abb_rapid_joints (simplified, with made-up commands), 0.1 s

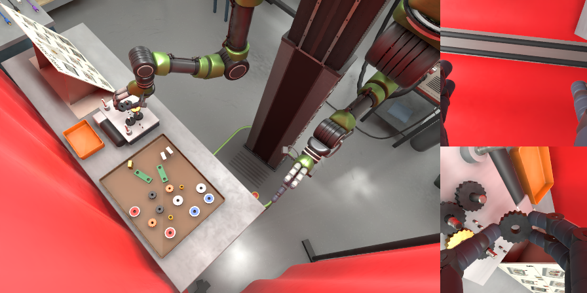R joints 26 -6 121 -1 -110 5, 461 -424 966, 60 -38 -71, 60 -36 71, 28, tips 0 -22 145, 12 24 146, -12 23 147. L joints -7 -55 140 -10 -31 13, 359 215 1071, 100 0 7, 7 0 -100, 126, tips 0 75 145, 12 -74 147, -12 -74 147. Torso joints 696. Base. Camera 694 193 1857, -36 -24 -90, -67 74 7
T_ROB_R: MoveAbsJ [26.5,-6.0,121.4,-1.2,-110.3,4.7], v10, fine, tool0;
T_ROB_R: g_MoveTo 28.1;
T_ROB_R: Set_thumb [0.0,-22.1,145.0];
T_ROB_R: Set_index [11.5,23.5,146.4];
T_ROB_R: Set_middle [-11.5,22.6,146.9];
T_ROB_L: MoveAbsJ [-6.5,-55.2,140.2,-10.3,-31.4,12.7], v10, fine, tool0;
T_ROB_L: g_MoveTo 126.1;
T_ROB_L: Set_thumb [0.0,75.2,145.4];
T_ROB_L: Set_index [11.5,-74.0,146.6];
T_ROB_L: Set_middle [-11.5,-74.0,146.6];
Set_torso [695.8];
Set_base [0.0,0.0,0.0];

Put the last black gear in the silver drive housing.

T_ROB_R: MoveAbsJ [22.5,-4.8,119.6,-20.8,-109.4,-20.9], v800, fine, tool0;
T_ROB_R: g_MoveTo 13.0;
T_ROB_R: Set_thumb [0.0,-13.8,142.4];
T_ROB_R: Set_index [11.5,17.5,144.7];
T_ROB_R: Set_middle [-11.5,14.5,143.9];
T_ROB_L: Set_index [11.5,-74.1,146.5];
T_ROB_L: Set_middle [-11.5,-74.1,146.5];
